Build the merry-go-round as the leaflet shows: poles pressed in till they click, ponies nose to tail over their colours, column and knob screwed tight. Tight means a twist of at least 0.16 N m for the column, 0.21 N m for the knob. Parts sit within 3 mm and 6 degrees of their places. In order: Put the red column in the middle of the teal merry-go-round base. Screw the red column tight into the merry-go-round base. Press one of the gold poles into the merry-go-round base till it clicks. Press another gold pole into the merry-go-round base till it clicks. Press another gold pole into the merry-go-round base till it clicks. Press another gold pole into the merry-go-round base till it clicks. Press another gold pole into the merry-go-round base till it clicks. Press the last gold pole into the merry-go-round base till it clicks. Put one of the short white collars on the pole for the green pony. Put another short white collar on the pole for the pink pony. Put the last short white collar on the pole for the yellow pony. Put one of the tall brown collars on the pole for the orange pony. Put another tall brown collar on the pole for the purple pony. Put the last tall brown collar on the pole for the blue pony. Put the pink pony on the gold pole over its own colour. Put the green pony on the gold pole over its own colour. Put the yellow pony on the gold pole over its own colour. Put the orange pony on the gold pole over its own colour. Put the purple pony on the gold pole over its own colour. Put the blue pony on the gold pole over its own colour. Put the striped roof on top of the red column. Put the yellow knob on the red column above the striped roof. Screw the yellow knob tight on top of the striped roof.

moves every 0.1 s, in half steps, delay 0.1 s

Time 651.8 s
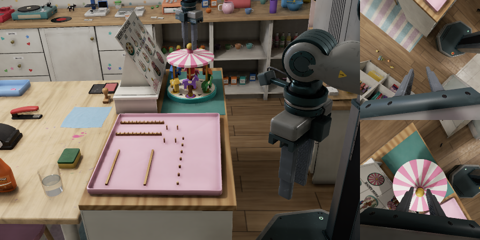C529 R509638666500600500570500428042e591556683 L555614393500600500570500571042e629554352

R501502499500410500500
R500502500500376500500
R501500501500360500500
R501498501500352500500
R503498500500348500500
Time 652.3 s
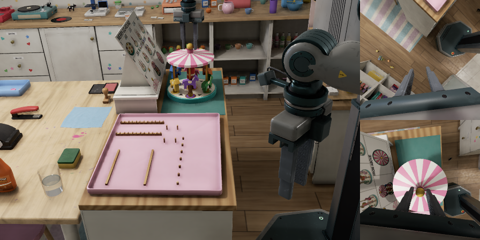C529 R509638666500600500598500480042e591556683 L555614393500600500570500571042e629554352

R503498500500346500500
R504498499500346500500
R504496499500346500500
R504496499500348500500
R501496499500348500500
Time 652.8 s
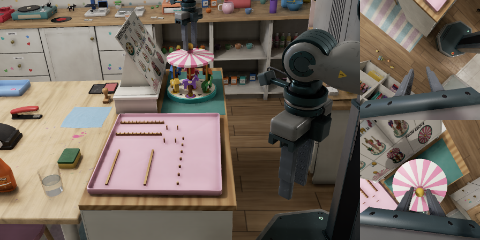C529 R509638666500600500572500569042e591556683 L555614393500600500570500571042e629554352

R501498499500348500500
R500498500499346501500
R500498500499346501500
R501498501500346500500
R503498500500348500500
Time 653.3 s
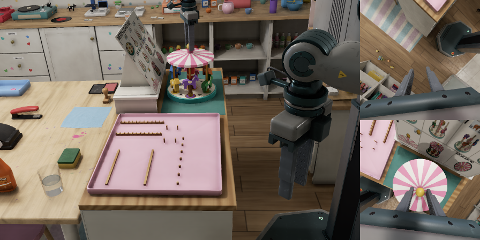C529 R509638666500600500464500593042e591556683 L554614393500600500570500571042e629554352

R503498500500348500500
R501498499500348500500
R503498500500346500500
R503498500500346500500
R503498500500346500500
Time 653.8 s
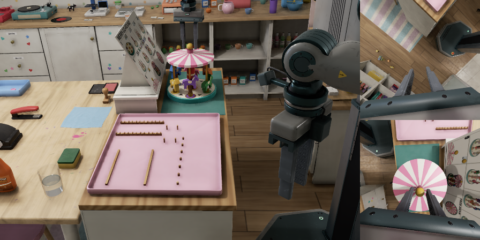C529 R509638666500600500403500523042e591556683 L555614393500600500570500571042e629554352

R503498500500348500500
R503498500500348500500
R503498500500348500500
R501498499500346500500
R501498499500352500500
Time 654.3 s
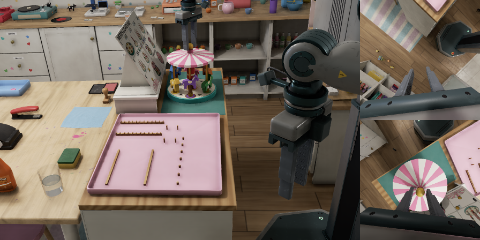C529 R509638666500600500433500426042e591556683 L555614393500600500570500571042e629554352

R501498499500390500500
R501498499500436500460
R501498499500472500460
R501498499500490500468
hold
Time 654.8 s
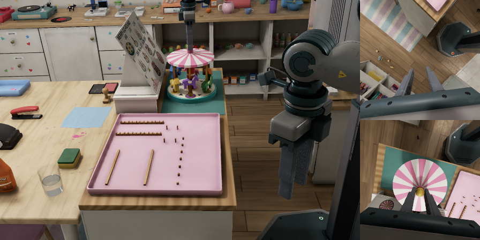C529 R509638666500600499507499400029e591557683 L554614393500600500570500571042e629554352

R503498500500506500500
R503500500500544500500
R501502499500590500500
R501502499500626500500
R503500500500642500500
